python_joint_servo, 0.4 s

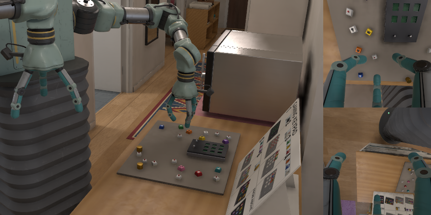R joints 109 39 -89 130 -106 111 145, 353 -144 320, 0 0 -100, 0 100 0, 142, tips 0 -82 147, 71 41 147, -71 41 147. L joints 66 82 -87 120 -130 88 -20, 339 428 94, 0 0 -100, 82 -57 0, 61, tips 0 46 147, 30 -17 147, -29 -17 147. Torso joints 502. Base. Camera 1136 -648 690, -59 71 -38, 76 65 4
right.servo_j([1.896, 0.681, -1.546, 2.269, -1.856, 1.929, 2.539])
right.gripper.move(0.142)
right.move_thumb(0.000, -0.082, 0.147)
right.move_index(0.071, 0.041, 0.147)
right.move_middle(-0.071, 0.041, 0.147)
left.servo_j([1.149, 1.433, -1.513, 2.100, -2.264, 1.536, -0.351])
left.gripper.move(0.061)
left.move_thumb(0.000, 0.046, 0.147)
left.move_index(0.030, -0.017, 0.147)
left.move_middle(-0.029, -0.017, 0.147)
torso.move(0.502)
base.move(0.000, 0.000, 0.000)

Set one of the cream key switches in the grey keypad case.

right.servo_j([1.896, 0.681, -1.547, 2.268, -1.857, 1.929, 2.538])
left.servo_j([1.038, 1.425, -1.556, 2.078, -2.301, 1.381, -0.263])
left.gripper.move(0.035)
left.move_thumb(0.000, 0.025, 0.147)
left.move_index(0.021, -0.012, 0.147)
left.move_middle(-0.021, -0.012, 0.147)
